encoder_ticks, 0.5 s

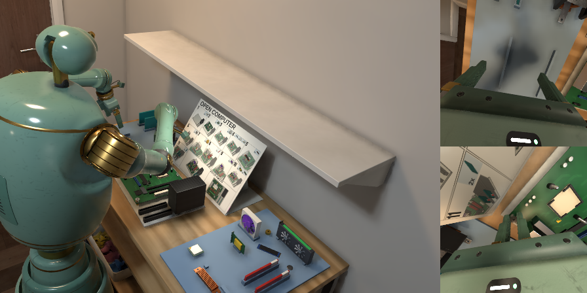R joints 57 -14 -43 58 70 -129 145, 522 47 43, 0 -1 -100, -80 -60 1, 15. L joints 50 64 -45 118 96 -104 67, 468 319 123, 25 -4 -97, -17 -98 0, 110. Torso joints 298. Base. Camera -404 -942 964, 68 51 -53, 66 -75 11
2697,1889,1554,2713,2846,577,3699,15,2615,2772,1534,3394,3145,863,2816,110,298,0,0,2048

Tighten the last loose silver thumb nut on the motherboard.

2694,1883,1567,2709,2836,575,3882,0,2614,2773,1534,3393,3145,865,2815,110,299,0,0,2048
